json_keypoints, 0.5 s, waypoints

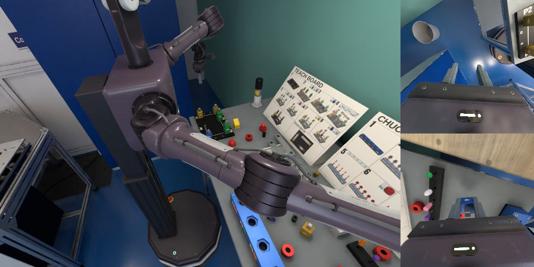R 497 -639 74, 0 0 -100, -92 -40 0, 27. L 322 532 143, -1 0 -100, -43 -90 0, 46. Base. Camera 153 -627 707, 7 75 -66, 98 -19 -11
{"right": {"points": [497.3, -638.7, 193.7, 519.1, -629.6, 73.7, 475.9, -648.5, 73.7]}, "left": {"points": [323.7, 531.4, 263.2, 308.2, 502.1, 143.3, 336.6, 561.2, 143.1]}, "base": [0.0, 0.0, 0.000]}

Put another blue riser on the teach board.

{"right": {"points": [476.6, -620.0, 233.9, 485.6, -616.1, 113.9, 467.2, -624.1, 113.9]}, "base": [-0.1, 0.4, 0.000]}
